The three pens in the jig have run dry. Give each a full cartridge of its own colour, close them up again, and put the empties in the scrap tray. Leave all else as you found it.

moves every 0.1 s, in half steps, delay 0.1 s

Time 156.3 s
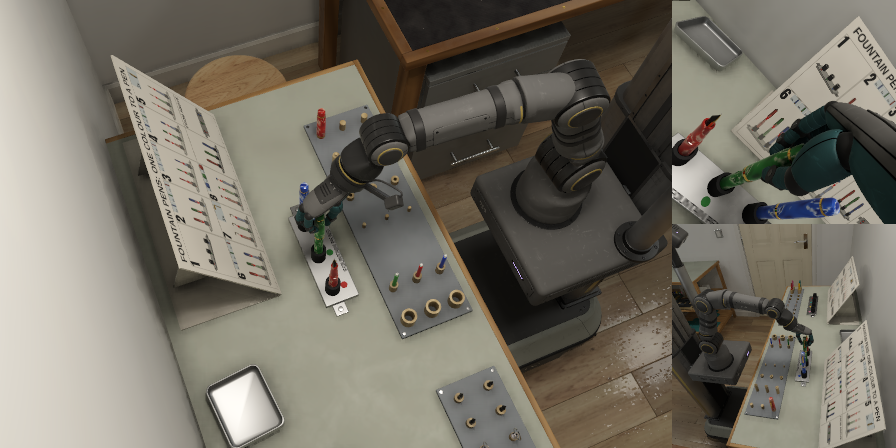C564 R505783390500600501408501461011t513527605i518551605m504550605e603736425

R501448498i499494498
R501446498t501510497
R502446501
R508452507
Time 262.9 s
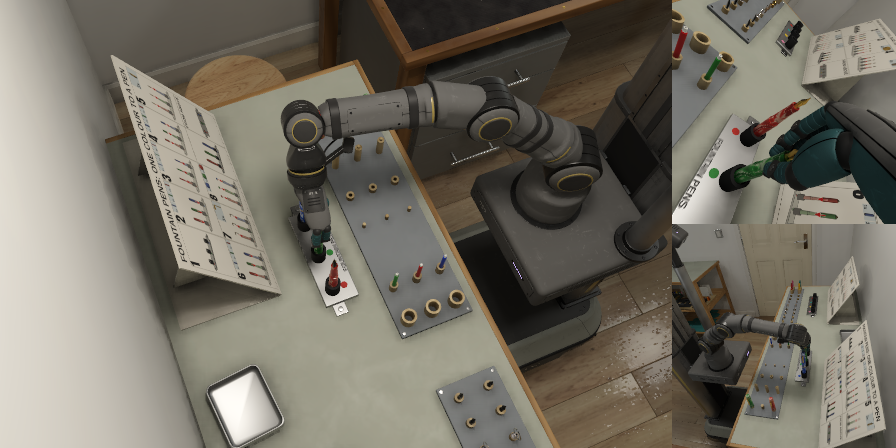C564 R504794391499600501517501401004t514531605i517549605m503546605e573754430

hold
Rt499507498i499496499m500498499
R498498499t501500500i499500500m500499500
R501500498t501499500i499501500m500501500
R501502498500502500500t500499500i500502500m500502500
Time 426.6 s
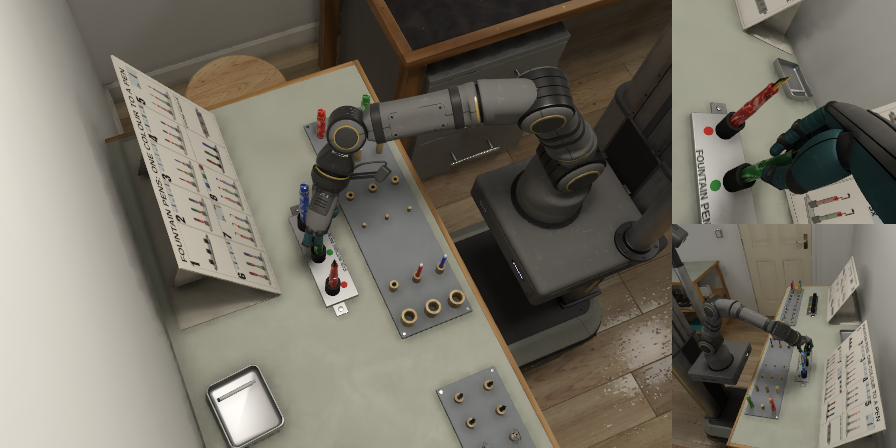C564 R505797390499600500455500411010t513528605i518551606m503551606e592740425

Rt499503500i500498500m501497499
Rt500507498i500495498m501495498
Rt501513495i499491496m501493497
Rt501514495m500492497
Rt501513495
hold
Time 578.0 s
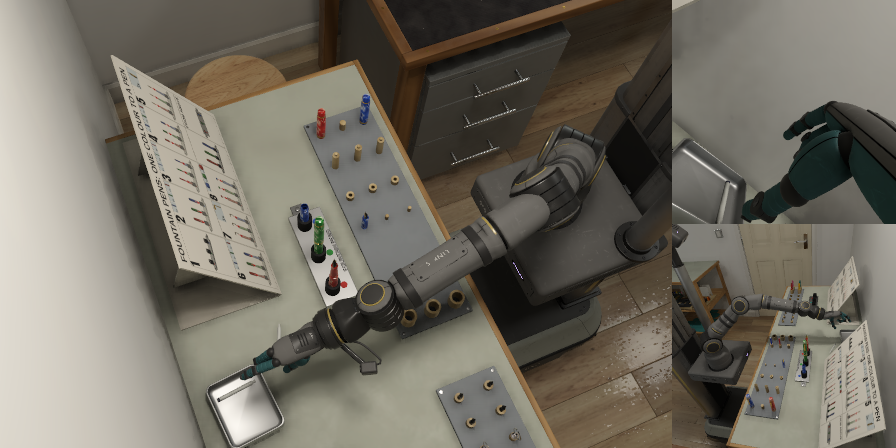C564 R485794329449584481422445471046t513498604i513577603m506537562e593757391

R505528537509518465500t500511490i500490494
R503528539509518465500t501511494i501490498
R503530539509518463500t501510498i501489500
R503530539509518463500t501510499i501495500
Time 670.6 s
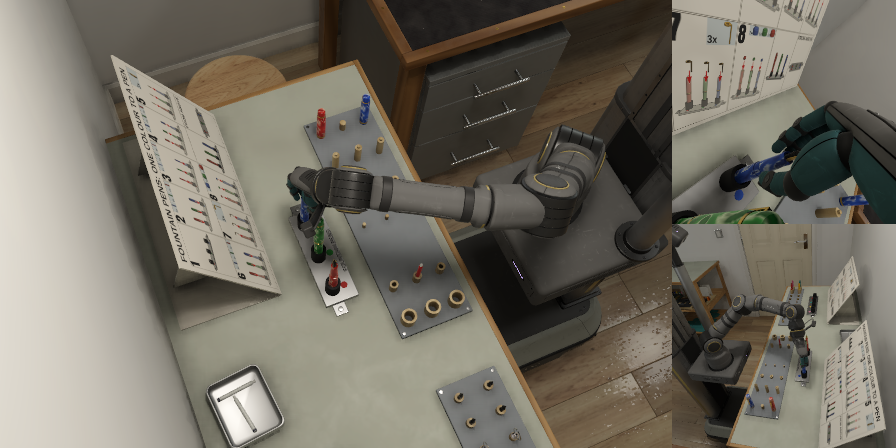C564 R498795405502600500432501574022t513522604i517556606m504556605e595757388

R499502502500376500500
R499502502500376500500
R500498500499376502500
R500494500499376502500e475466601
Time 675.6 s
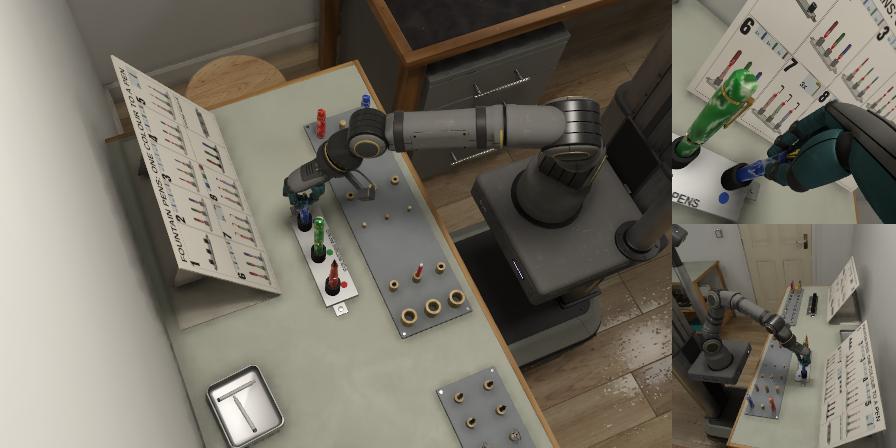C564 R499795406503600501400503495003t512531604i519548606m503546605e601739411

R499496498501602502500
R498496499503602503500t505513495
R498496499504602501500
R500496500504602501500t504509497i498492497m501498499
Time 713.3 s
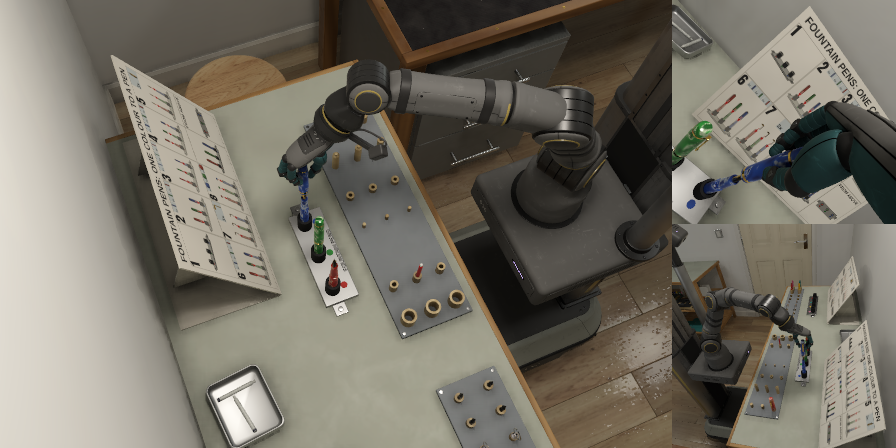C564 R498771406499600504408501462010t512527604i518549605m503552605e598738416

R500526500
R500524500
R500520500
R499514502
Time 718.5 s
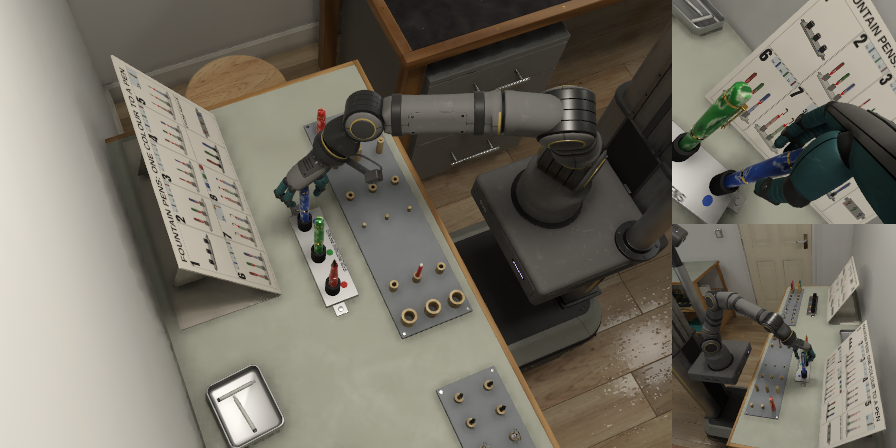C564 R498789405499600505408501462038t513513604i518563605m503564605e599738415

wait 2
Rt500501500
R501500498
R506498487
R513498472498500499500
R521498452
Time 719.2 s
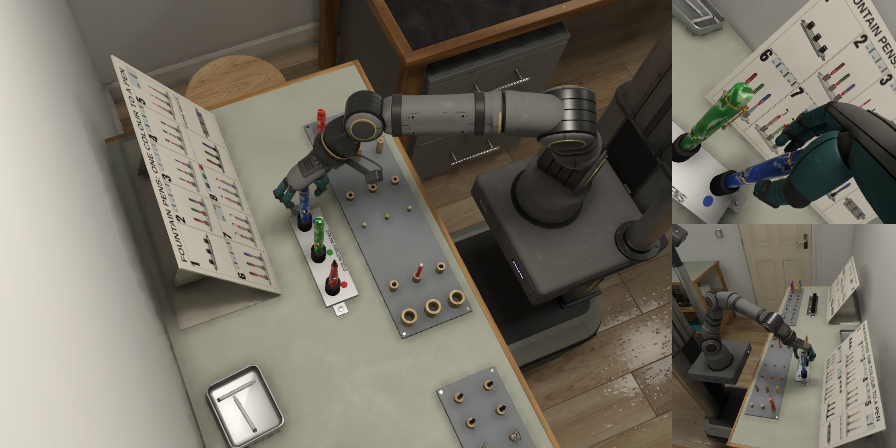C564 R498789405499600504408501462039t513513604i518565605m503565605e599738415

R528498435497500497500
R533498426495500496500
R536498423
R535500425497504497500
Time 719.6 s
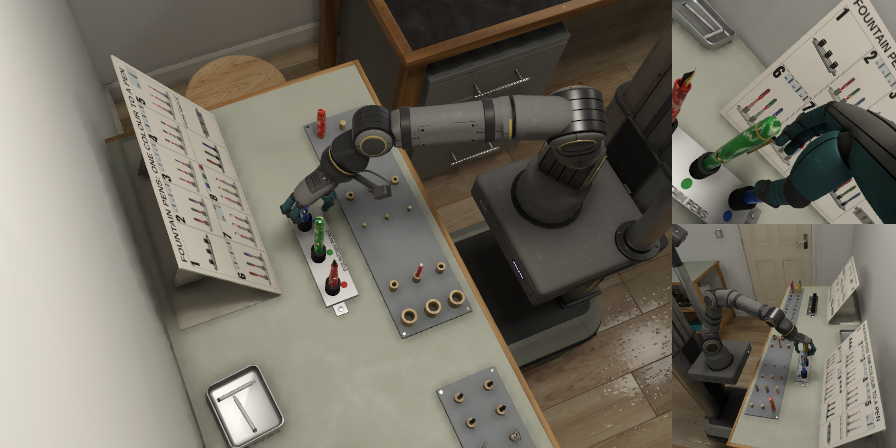C564 R502789396500600503408501462039t513513604i518565605m503565605e603737415

R534502425498506499500
R532502424498510499500
R529504427500512500500
R524506441500518500500
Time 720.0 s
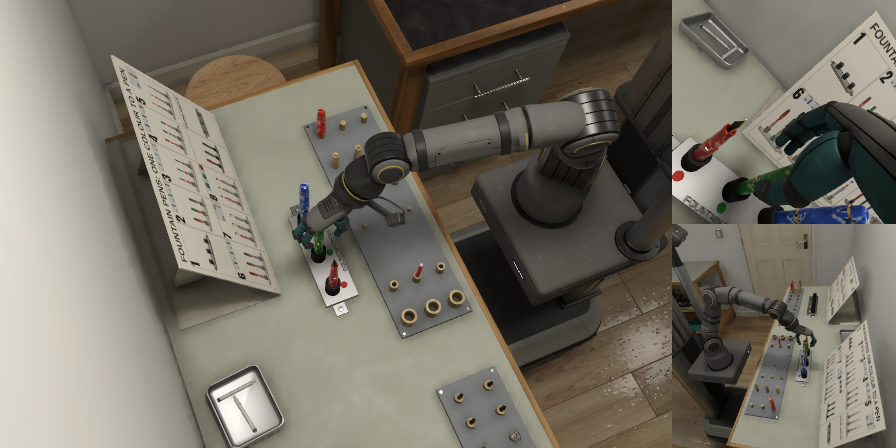C564 R507789384501600501407501464039t513513604i518565605m503565605e607736413

R519510460500526500500e521508465
R514512475500534500500
R509512486500538500500
R505514491500540500500
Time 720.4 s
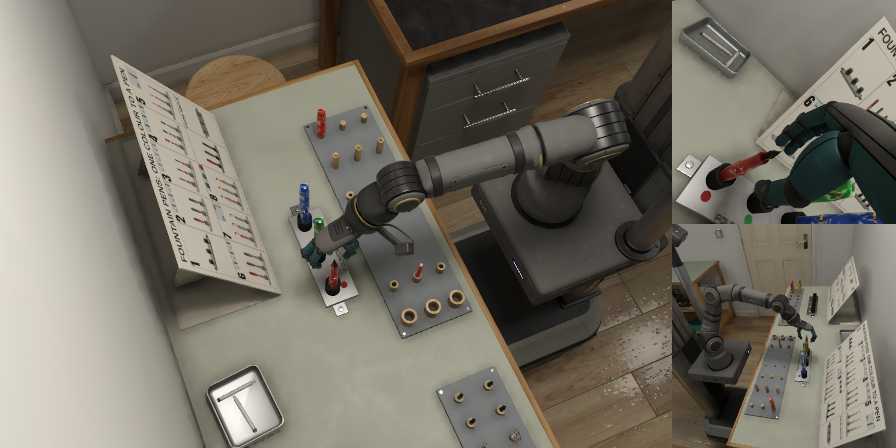C564 R511790376501600501403501476039t513513604i518565605m503565605e610737408

R501514496500540500500
R499514496500540500500
R499514498500540500500
R499518498500542500500
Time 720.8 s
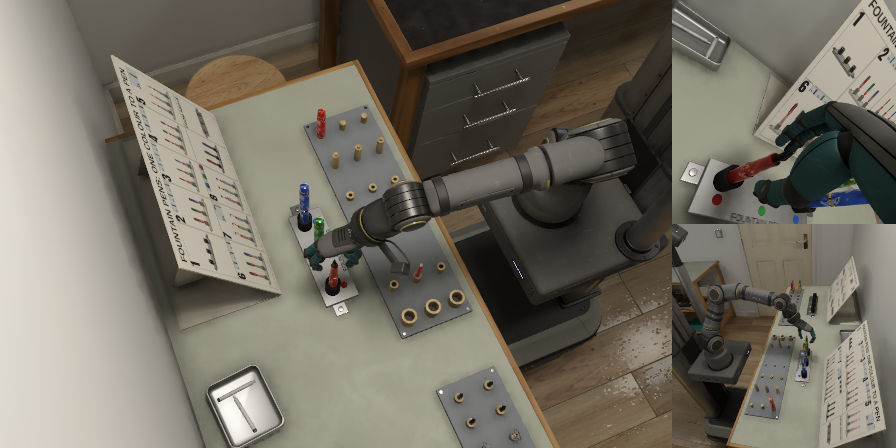C564 R512792375501600501400501498039t513513604i518565605m503565605e612740401

R501520498500540500500
R500520500502536501500
R502516501502528501500
R500512500502520501500
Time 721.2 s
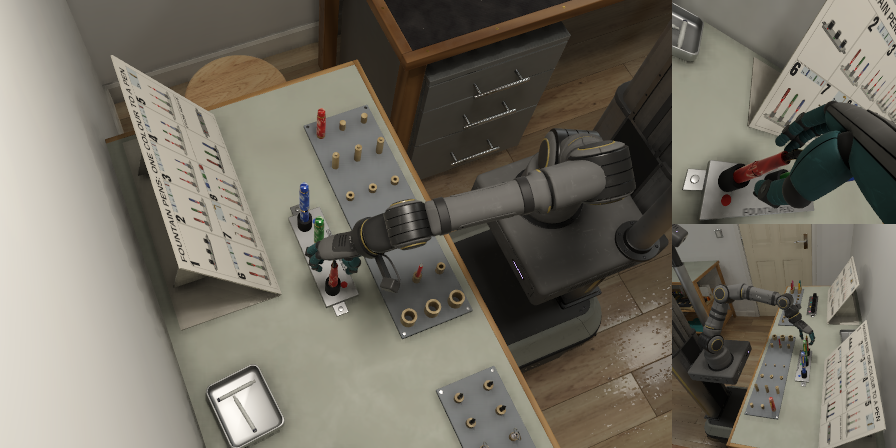C564 R512795374502600501402502520039t513513604i518565605m503565605e612745394

R500508500500514500500
hold
hold
R499500502500502500500
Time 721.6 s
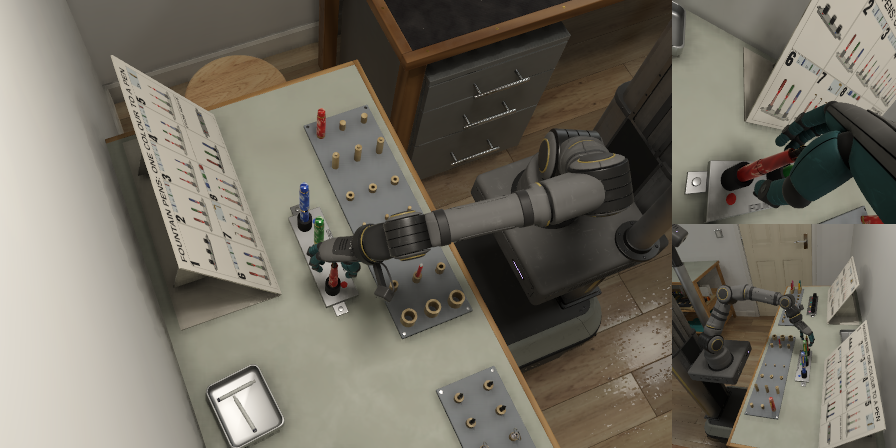C564 R512797374502600501404501529039t513513604i518565605m503565605e612747391

hold
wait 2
Rt500505500i500496500m500495500
hold
R499498504
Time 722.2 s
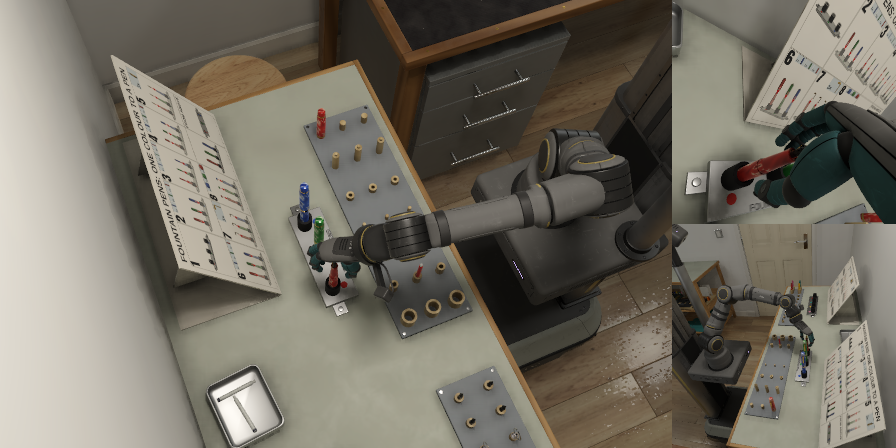C564 R512797374501600501405501530038t513514604i518564605m503564605e612747391

Rt500504500i500496500m500495500
hold
Rt500503500i500496500m500495500
Rt500503500i500497500m500495500
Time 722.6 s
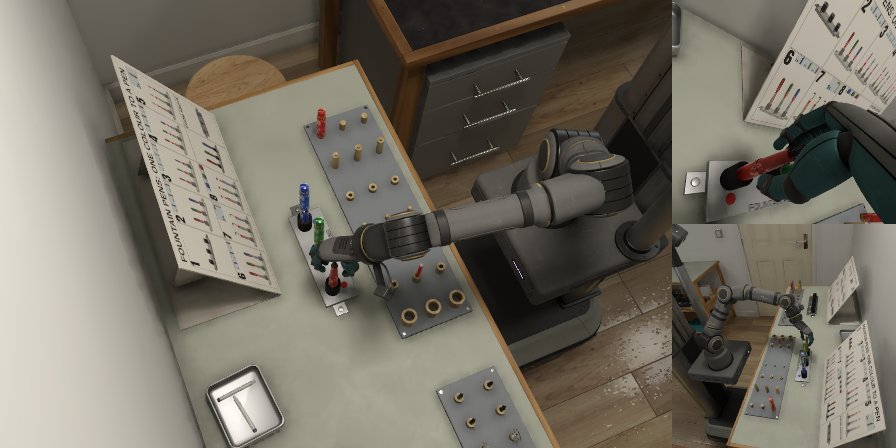C564 R512797374501600501404501530027t513519604i518559605m503558605e612747391

Rt500503500i500497500m500495500
Rt500503500i500497500m500495500
Rt500503500i500497500m500495500
Rt500504500i500497500m500495500
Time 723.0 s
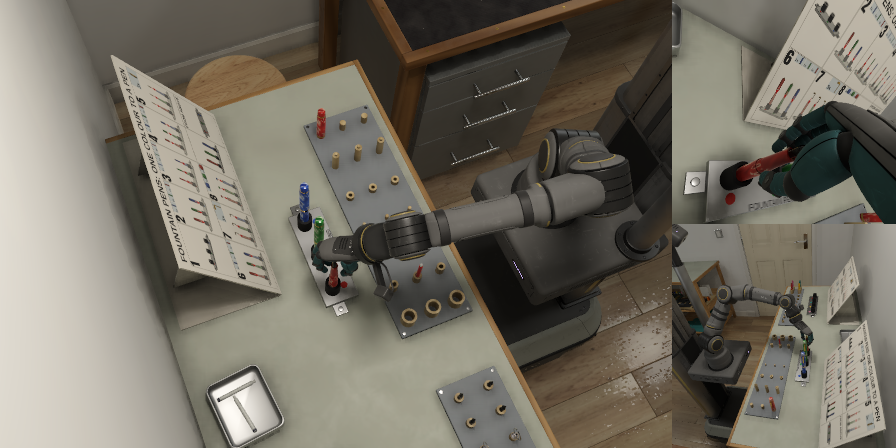C564 R512797374501600501404501530019t513522604i518555605m503552605e612747391

Ri500497500m500495500
Rt500504500i500497500m500495500
Rt500504500i500497500m500495500
Ri500496500m500496500
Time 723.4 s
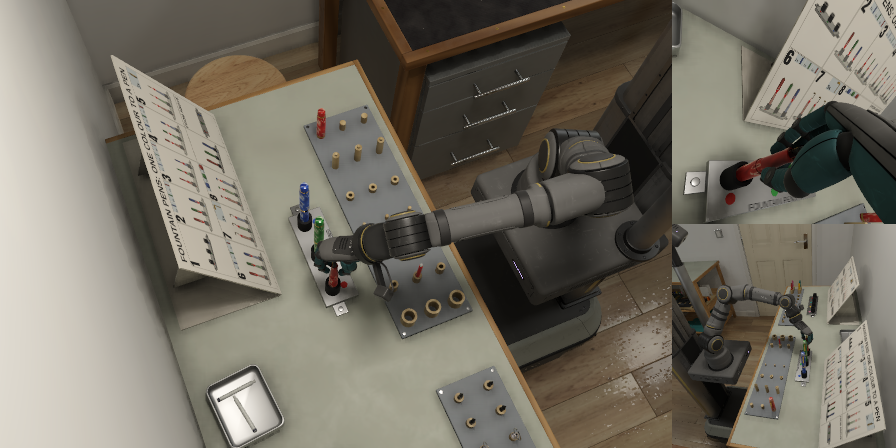C564 R512797374501600501404501530010t513526604i518552605m503546605e612747391

Rt499500500i500498500
Rt500505498i500498499m500499499
Rt501512496i499494498m500497498
Rt502516494i499492496m500496497
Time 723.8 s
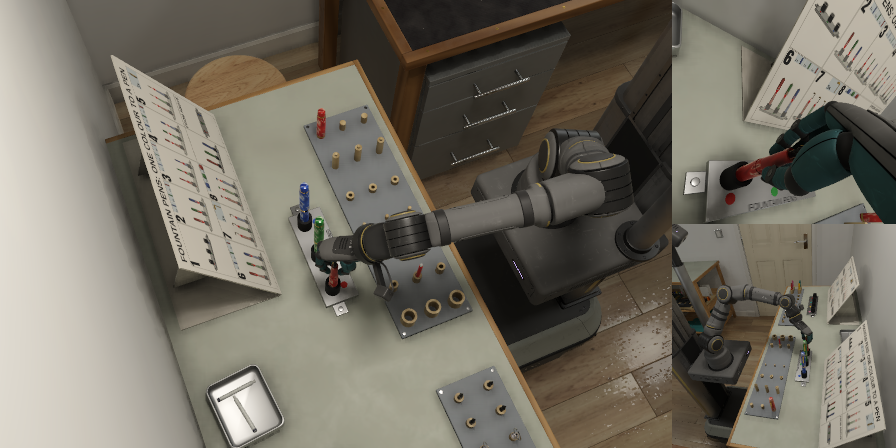C564 R512797374501600501404501530006t513527604i518550605m503542605e612747391

Rt502514495i499491496
Ri500489496
Rt502512496i500488496m501500500
hold
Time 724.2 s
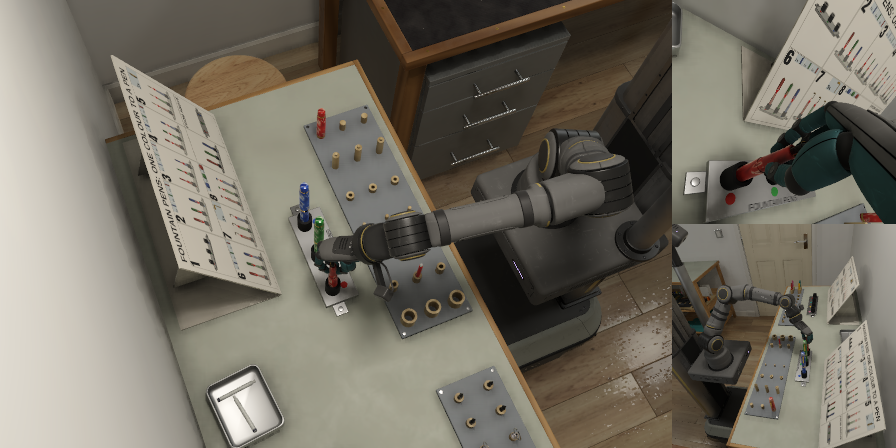C564 R512797374501600501404501530001t513531603i517551605m503539603e612747391

Ri499488496m500500501
hold
hold
Rt502513496i499487495m500499500
R499498502
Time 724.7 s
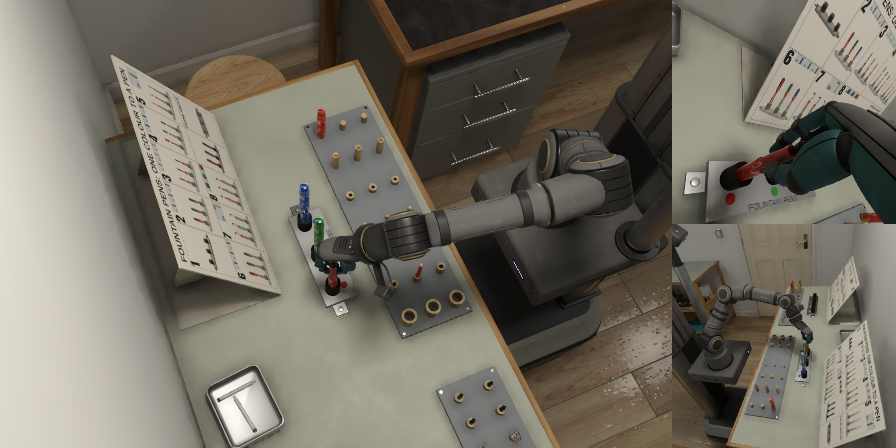C564 R512797374501600501404501530001t512531603i518551605m504540604e612747391

R499496502
hold
R499496502
Rt504513495i498486495
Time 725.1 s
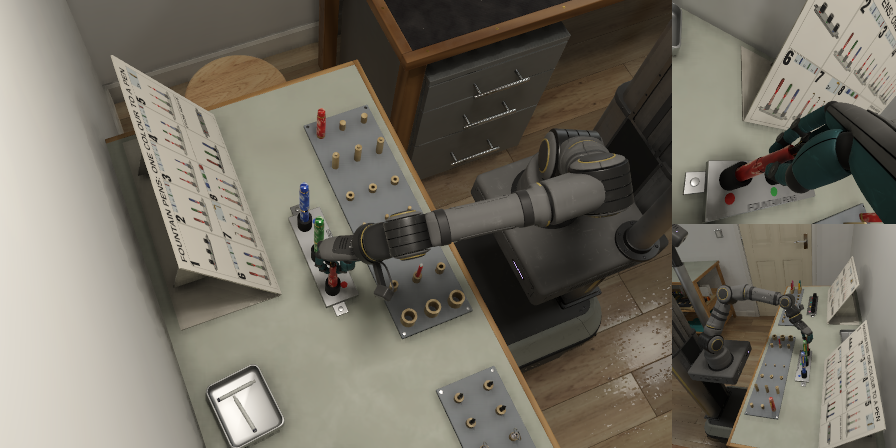C564 R512797374501600501404501530001t512532604i519551605m504539604e613747391

hold
hold
hold
hold
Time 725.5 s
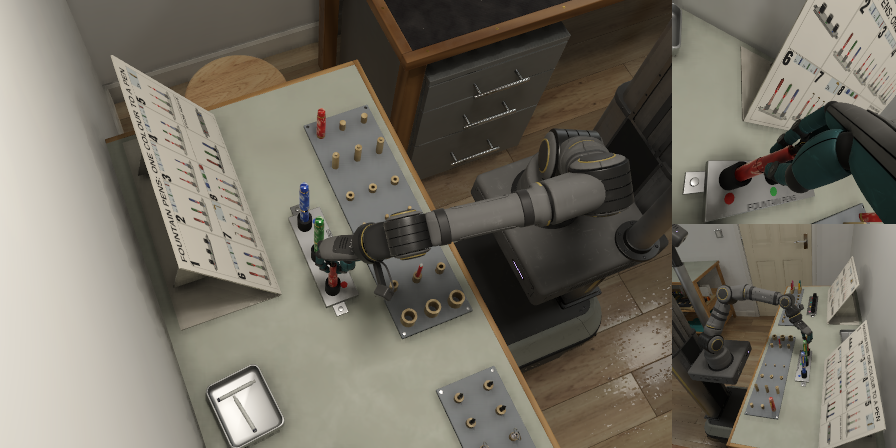C564 R512796374501600501404501530001t513531604i517551605m504539604e613747391

Rm500501501
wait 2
R500502500
R502504501
R504506501
R506504502
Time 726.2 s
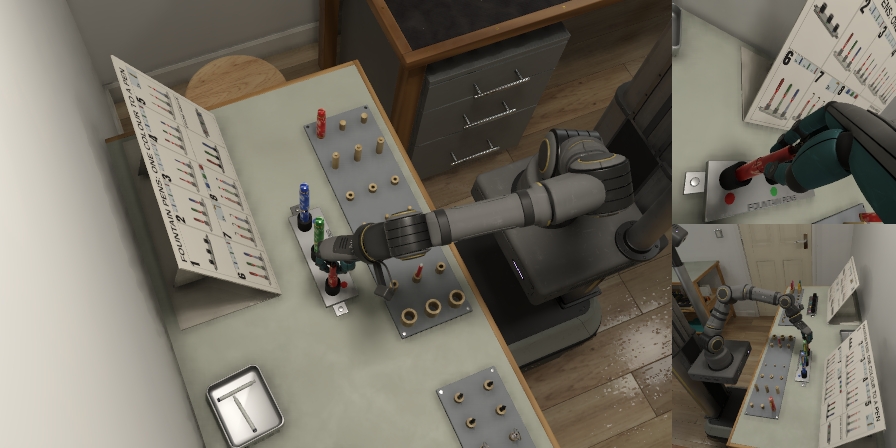C564 R512797374501600501404501530001t513532604i517551605m504539604e613747391

R506504502
R506504502
hold
hold
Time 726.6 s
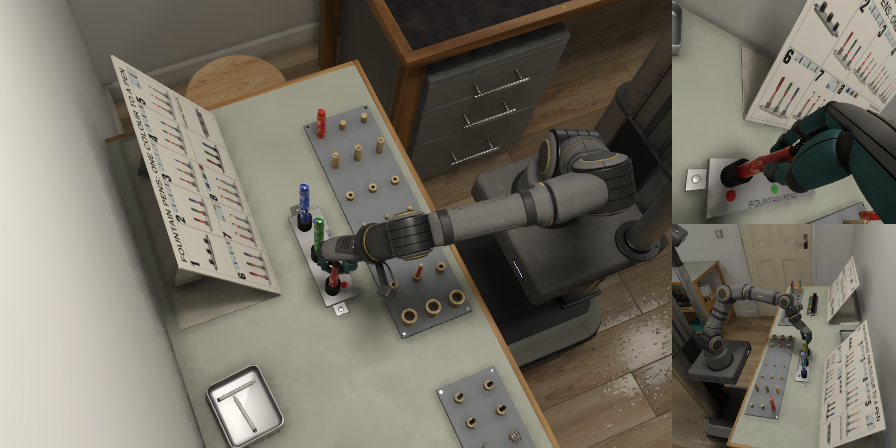C564 R513797374501600501404501530001t513532604i517551606m504539604e614747392

R502504501
hold
hold
hold
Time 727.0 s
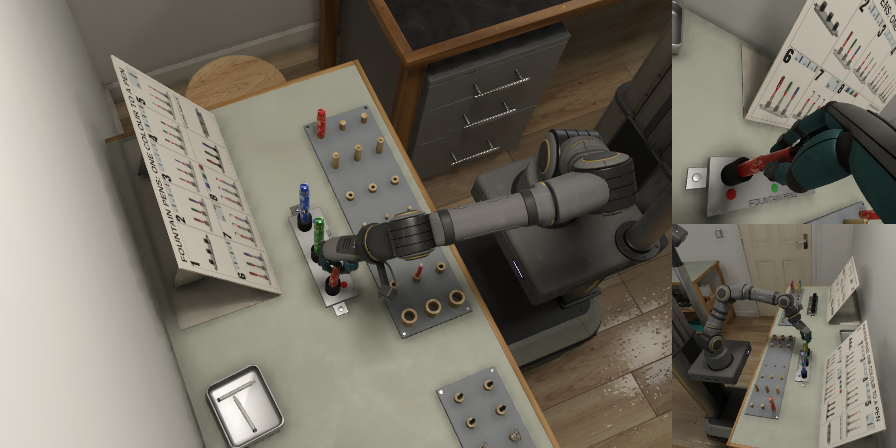C564 R513797374501600501404501530001t513532604i517551606m504539604e614747392

R502504501
R504504501
R506504500
hold
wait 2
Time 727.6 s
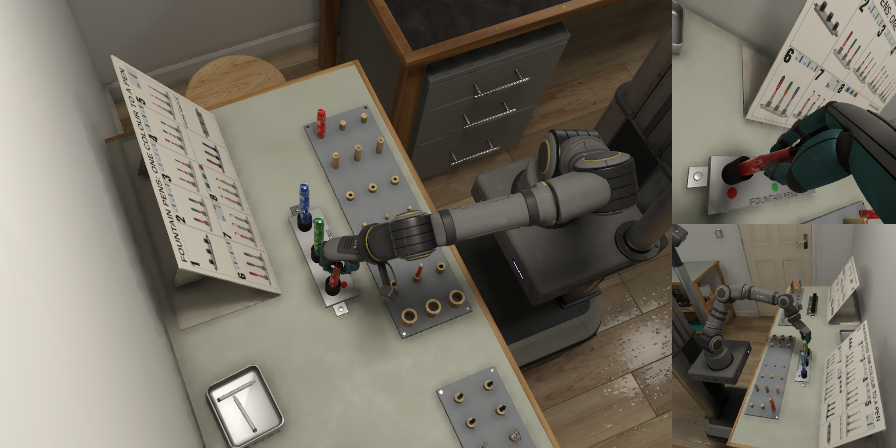C564 R514797374501600501404501530001t513532604i517552606m504540605e614746392

hold
hold
hold
hold
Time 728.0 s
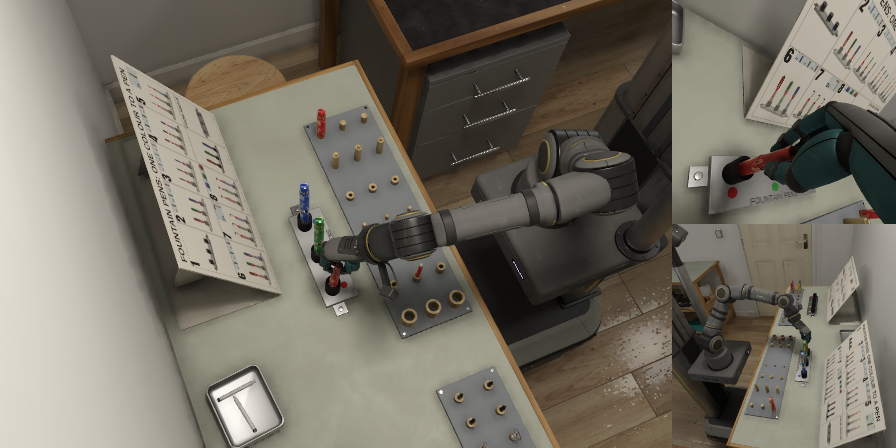C564 R514797374501600501404501530001t513532603i517552606m504540605e615746392

hold
R502504501501490498500t503514494i500481492
R501504502501482498500t504522489i499476488m500497498
R499504502498472499500m501493495
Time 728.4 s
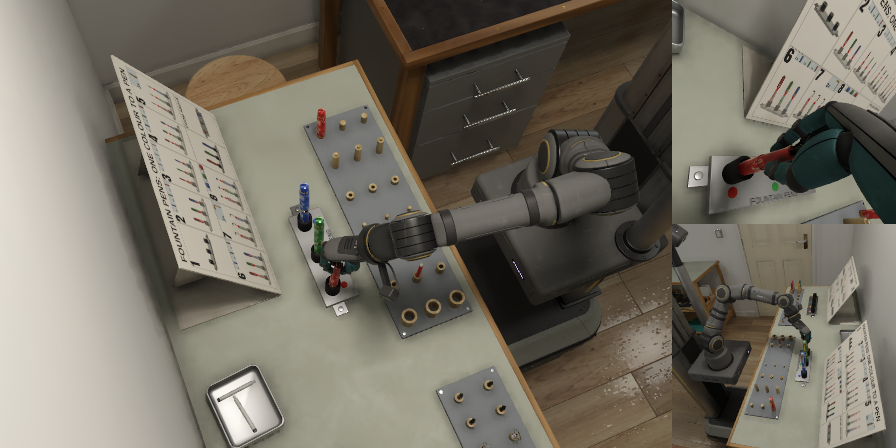C564 R514797374501600501404501529001t513532603i518552606m504540605e615746392

R500502500498470499500t503522489
R499502502500468500500
R499502502501468498500i496476488
R500502500501466498500m499497498
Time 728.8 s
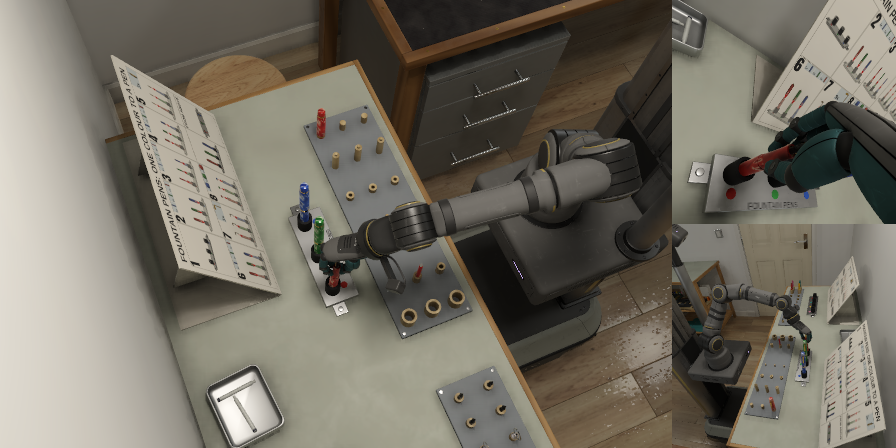C564 R514797374501600501401501514000t514533603i520551605m505537602e614743396

R501500502501466498500
R501500502500466500500
R501500502500470500500
R501500502500478500500
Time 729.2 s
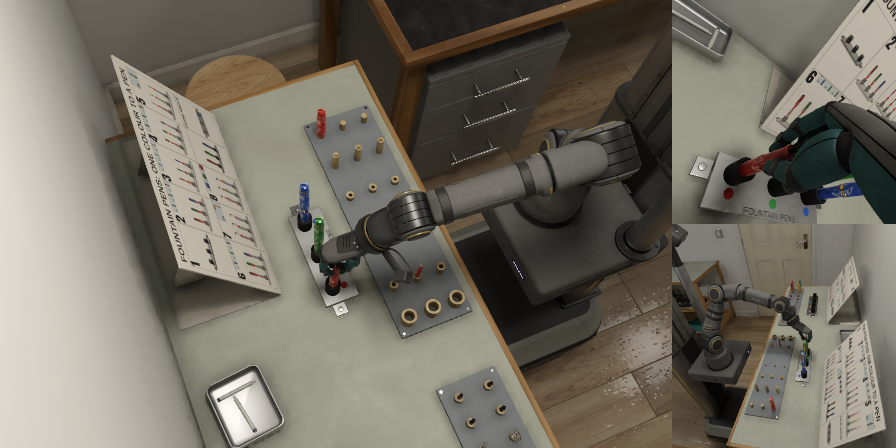C564 R514797374501600501400501497000t515533603i519552605m504535601e613740402

Ri497475488m500499500
hold
hold
hold
